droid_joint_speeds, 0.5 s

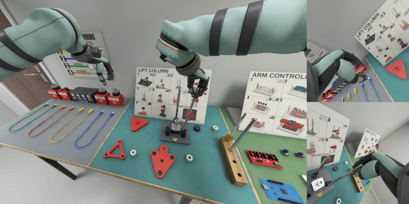R joints 139 33 -100 80 -126 133 -102, 524 -44 258, 0 0 -100, 46 -89 0, 0, tips 14 38 103, 21 52 106, 6 46 105. L joints 106 88 -62 105 119 -102 79, 532 305 291, 0 0 -100, -100 -7 0, 33, tips 13 -17 105, 20 -62 106, 5 -62 106. Torso joints 185. Base. Camera 190 23 465, 77 20 -60, 22 -97 -4

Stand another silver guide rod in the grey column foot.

[-0.02, 0.02, 0.00, 0.00, -0.01, -0.02, 0.00, 1.00, 0.000, 0.000, 0.000, 0.000, 0.000, 0.000, 0.000, 0.000, 0.000, 0.00, 0.00, 0.00, 0.00, 0.00, 0.00, 0.00, 0.60, 0.000, 0.000, 0.000, 0.000, 0.000, 0.000, 0.000, 0.000, 0.000, 0.000, 0.000, 0.000, 0.000]
